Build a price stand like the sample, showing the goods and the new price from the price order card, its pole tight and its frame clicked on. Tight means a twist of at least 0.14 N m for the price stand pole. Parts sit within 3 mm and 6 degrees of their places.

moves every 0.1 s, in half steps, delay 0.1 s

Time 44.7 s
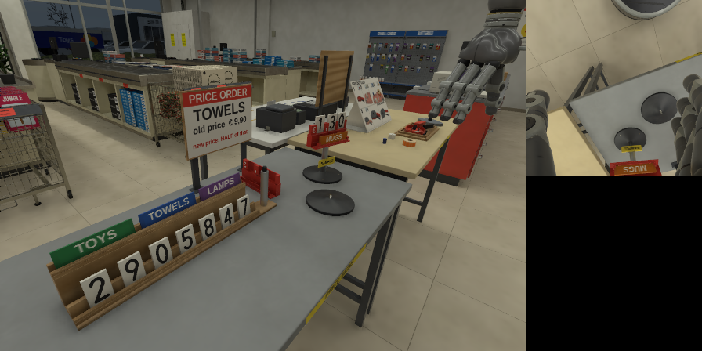C526 R629532415500600500409500458152t500408676i530590678m500590678r470590678e623407334

hold
B505500500
B518500500
B534500500
B544500501
B546500501
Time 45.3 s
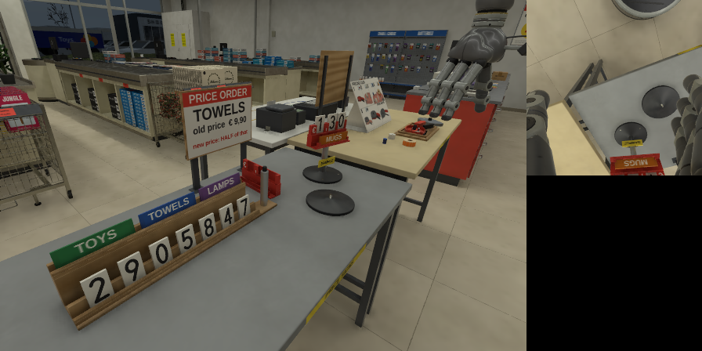C526 R625532424500600500409500458152t500408676i530590678m500590678r470590678e619406341

B539500500
B526500500
hold
hold
hold
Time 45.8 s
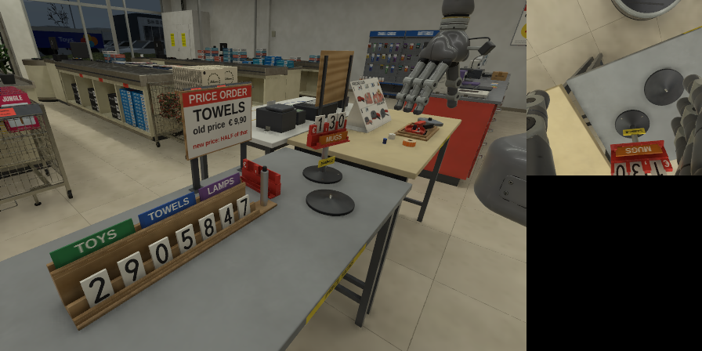C526 R619532438500600500409500458152t500408676i530590678m500590678r470590678e612407357

hold
hold
hold
hold
Ri500501500r500501500
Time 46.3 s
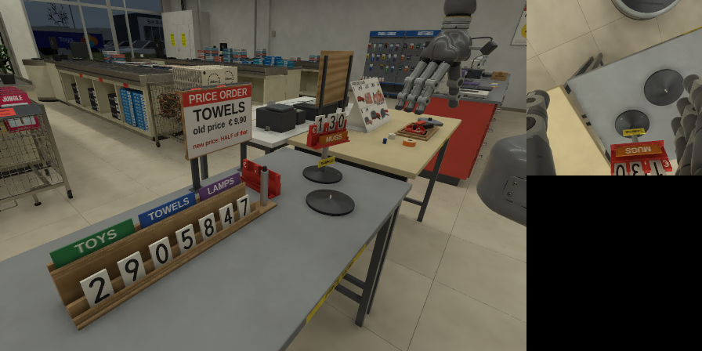C526 R619532438500600500409500458152t500408676i530590678m500590678r470590678e612407357

Ri500508497r500508497
Ri500517491r500517491
Ri500528483r500528483
Ri500524485r500524485
Ri500518487r500518487
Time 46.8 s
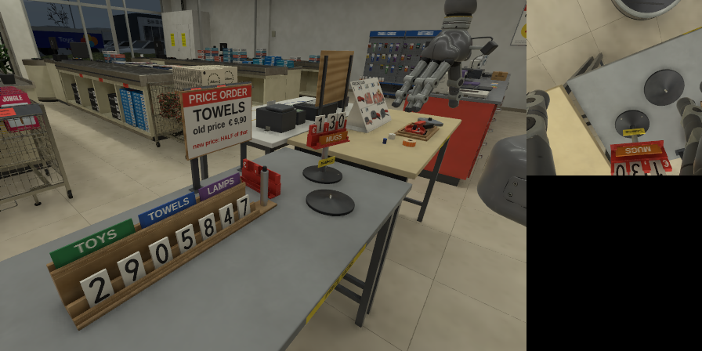C526 R619532438500600500409500458152t500407676i530611667m500590678r470611667e612407356

Ri500509493r500509493
hold
hold
R465508499500488500500t500506500m500494500
R430518498500474500500t500512500m500488500
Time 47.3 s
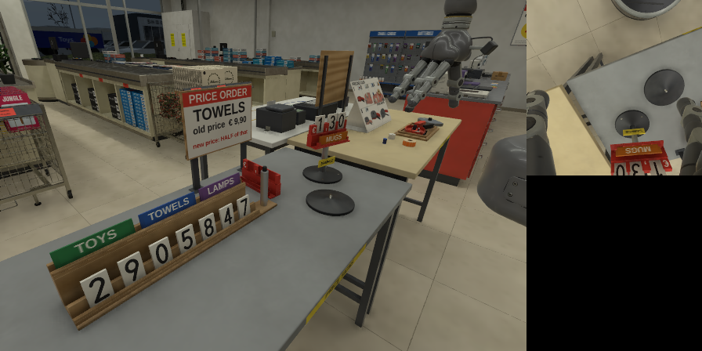C526 R618532438500600500410500457152t500407676i530624657m500590678r470624657e612407356

R410524497500468500500m500489500
R406526497500466500500t500510499m500490499
R404526498500464500500t500508499m500490499
R404526498500464500500t500507500m500489500
R404528498500464500500t500507500m500488500
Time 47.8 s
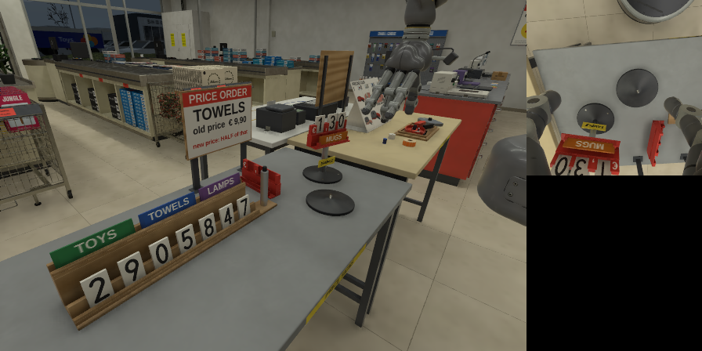C526 R596538437500600500426500433128t500422676i530625657m500574678r470625657e607408360

R404528498501464502500t500507500m500488500
R404528498501464502500t500507500m500488500
R405526499501464502500t500508500m500488500
R404528498501464502500t500508500m500488500
R406530497501466502500t500509500m500488500
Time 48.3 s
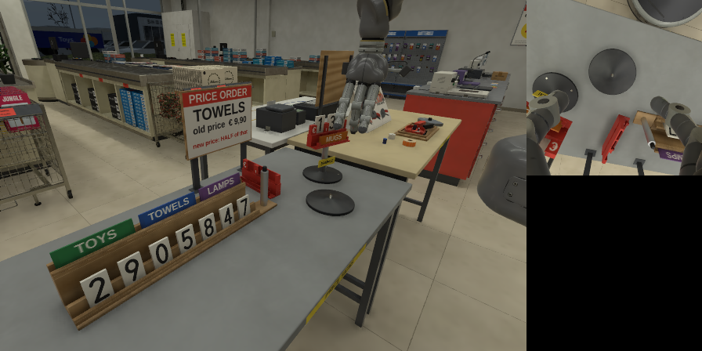C526 R567546437500600500456500410098t500433676i530625657m500554678r470625657e598413367

R406530497500466500500t500509500m500488500
R406530497500464500500t500510500m500488500e453530523
R404532498501464502500t500510500m500488500
R407534499501464502500t500510500m500495500
R409536498503464501500t500510500m500495500
